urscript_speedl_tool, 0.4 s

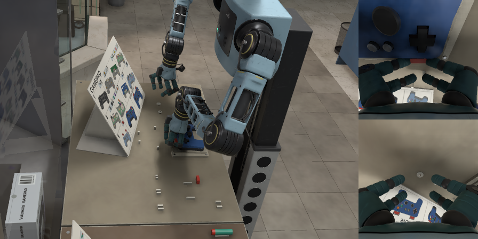R 48 1018 1595, -14 98 -11, 62 0 -79, 44, tips 19 -30 114, 19 30 114, -19 30 114, -19 -30 114. L 93 1052 1302, -21 98 -3, 14 0 -99, 22, tips 19 19 109, 19 -19 109, -19 -11 107, -19 15 108. Base. Camera 1069, 7 58 81, 99 -12 0

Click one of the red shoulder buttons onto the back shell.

speedl(in_tool([0.000, 0.000, 0.000, 0.00, 0.00, 0.00]), a=5) # right
rq_move(154) # right
set_thumb([0.000, 0.000, 0.000]) # right
set_index([0.000, 0.000, 0.000]) # right
set_middle([0.000, 0.000, 0.000]) # right
set_ring([0.000, 0.000, 0.000]) # right
speedl(in_tool([0.003, 0.001, 0.015, 0.00, 0.00, 0.00]), a=5) # left
rq_move(240) # left
set_thumb([0.000, 0.000, 0.000]) # left
set_index([0.000, -0.003, 0.003]) # left
set_middle([0.000, -0.003, 0.001]) # left
set_ring([0.000, 0.003, 0.000]) # left
set_base([0.000, 0.000, 0.000])
